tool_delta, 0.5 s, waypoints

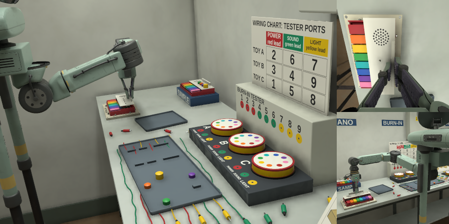R -233 448 1684, 0 100 0, 97 0 25, 7. Base. Camera 522, -3 31 95, 100 9 0

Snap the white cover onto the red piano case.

R501502505500501500493
